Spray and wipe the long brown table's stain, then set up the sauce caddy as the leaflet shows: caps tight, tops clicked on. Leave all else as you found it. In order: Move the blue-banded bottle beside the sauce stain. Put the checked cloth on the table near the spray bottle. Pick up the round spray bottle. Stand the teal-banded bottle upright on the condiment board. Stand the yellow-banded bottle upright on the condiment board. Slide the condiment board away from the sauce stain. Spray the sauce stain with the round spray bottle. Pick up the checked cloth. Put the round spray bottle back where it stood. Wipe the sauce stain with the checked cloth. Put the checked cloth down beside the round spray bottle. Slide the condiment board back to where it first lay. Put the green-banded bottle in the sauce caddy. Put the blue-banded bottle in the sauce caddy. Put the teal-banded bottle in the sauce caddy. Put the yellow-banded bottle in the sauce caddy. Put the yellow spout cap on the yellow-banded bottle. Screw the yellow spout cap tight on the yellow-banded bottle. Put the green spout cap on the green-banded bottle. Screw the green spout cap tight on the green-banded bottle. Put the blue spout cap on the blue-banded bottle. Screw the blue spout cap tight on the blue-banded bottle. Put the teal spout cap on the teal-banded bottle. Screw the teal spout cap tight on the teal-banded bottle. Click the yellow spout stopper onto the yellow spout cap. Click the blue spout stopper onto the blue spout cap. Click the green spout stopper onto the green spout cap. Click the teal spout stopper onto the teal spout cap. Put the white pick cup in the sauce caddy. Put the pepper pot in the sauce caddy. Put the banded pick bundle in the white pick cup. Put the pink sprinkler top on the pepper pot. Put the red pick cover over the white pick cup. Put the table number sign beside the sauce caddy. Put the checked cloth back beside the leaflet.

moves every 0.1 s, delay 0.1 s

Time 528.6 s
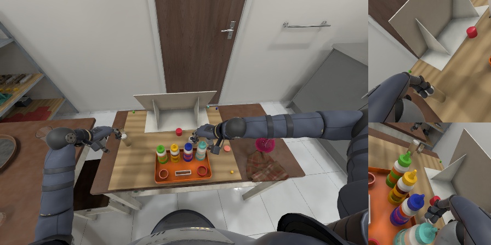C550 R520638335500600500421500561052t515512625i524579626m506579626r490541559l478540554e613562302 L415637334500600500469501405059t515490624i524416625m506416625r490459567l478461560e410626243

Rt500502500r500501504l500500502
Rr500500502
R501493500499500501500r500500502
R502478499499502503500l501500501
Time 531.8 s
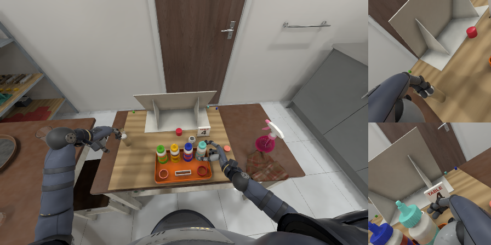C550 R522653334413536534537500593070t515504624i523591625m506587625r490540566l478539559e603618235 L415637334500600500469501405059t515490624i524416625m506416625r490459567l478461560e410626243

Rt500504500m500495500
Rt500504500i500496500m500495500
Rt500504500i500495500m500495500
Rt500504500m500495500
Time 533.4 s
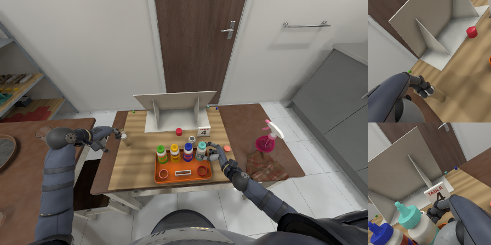C550 R522653334413536534537500593040t515517624i524572625m506572625r490540565l479539559e603618235 L415637334500600500469501405059t515490624i524416625m506416625r490459567l478461560e410626243

Rt502522495i499487497m499488496r500500497
Rr500500497l500500498
Rr500500497l500500498
hold
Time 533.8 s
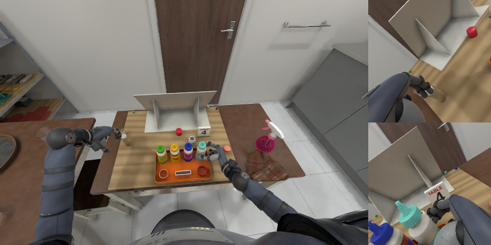C550 R522653334413536534537500593039t515518624i524571625m506572625r490540561l479540555e603618235 L415637334500600500469501405059t515490624i524416625m506416625r490459567l478461560e410626243

Ri498488497r500500497l500501498
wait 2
Rt501522495m500489497r500501498l500501498
L503499502
L510496505501503499500e498499504
Rr499502499 L518493510503506497500e499498508
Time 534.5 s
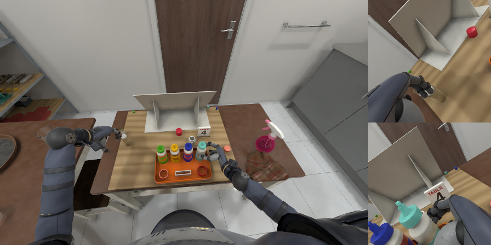C550 R522653334413536534537500593039t515518624i523571625m506572625r490541557l478542552e603618235 L416637335500600501469501405059t515490624i524416625m506416625r490459567l478461560e410626243

Re500499500 L526489514505509496500e501498512
L536485517506511495500e503498517
L545481519507514494500e503498521
L553476520508517493500e504496525
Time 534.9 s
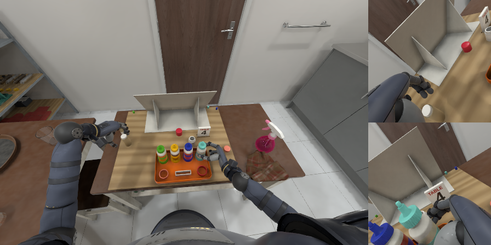C550 R522653334413536534537501593039t515518624i523571625m506572625r490542556l478542551e603618235 L427633341506600506458508410059t515490624i524416625m506416625r490459567l478461560e410626248

L559471519509519492500e505494529
L566467516510521491500e506492531
L572463511511523491500e506490534
L576459505511525491500e507487536
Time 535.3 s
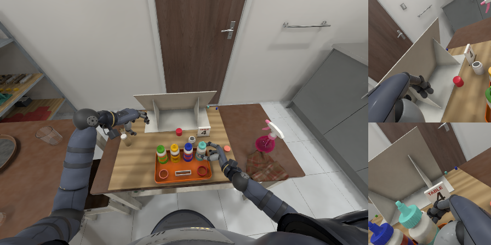C550 R522653334413536534537500593039t515518624i523571625m506572625r490543556l478542551e603618235 L453621349520597515437525427059t515491624i524416625m506416625r490459567l478461560e412623261

L579457497511527491500e508483539
L579456489510528491500e508480540
L577458481509529492500e508476540
L575460473508529493500e509472540
